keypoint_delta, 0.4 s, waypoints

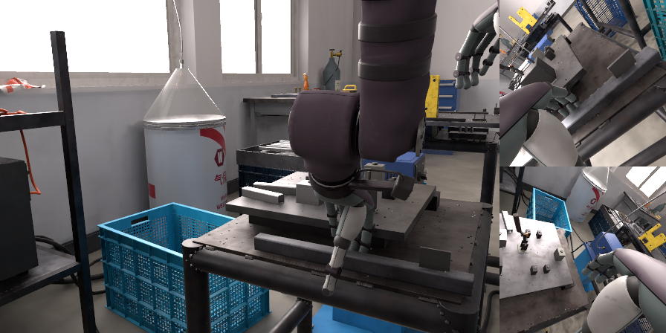R 413 9 726, 0 100 0, -23 0 97, 114, tips 15 -24 137, 21 109 141, 4 109 141, -13 110 136, -28 111 118. L 134 271 566, -9 99 7, -53 1 -85, 114, tips 15 24 137, 21 -110 140, 4 -110 140, -13 -110 136, -28 -111 118. Camera 293, 0 20 98, 100 2 0

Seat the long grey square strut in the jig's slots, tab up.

R500500500500500500500500500 L498484495500499501494502494t500490503i500502501m500501500r500506500l501507503
